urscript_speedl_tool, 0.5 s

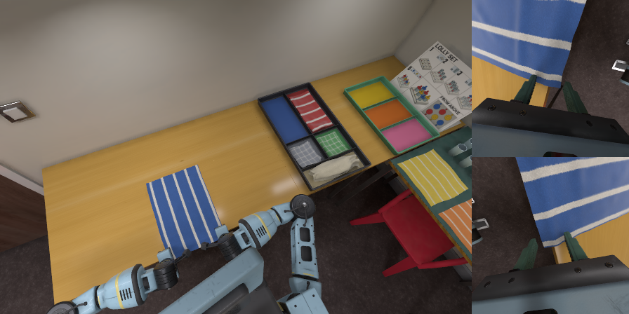R -17 1110 192, -16 92 36, -37 -39 84, 53. L -231 1111 100, -16 92 35, 38 38 -84, 53. Base. Camera 1943, 4 89 46, 100 -4 0

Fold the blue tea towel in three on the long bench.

speedl(in_tool([0.003, 0.022, 0.026, -0.35, 0.01, 0.00]), a=5) # right
rq_move(133) # right
speedl(in_tool([0.002, -0.024, 0.026, 0.37, 0.01, -0.01]), a=5) # left
rq_move(133) # left
set_base([0.000, 0.000, 0.000])
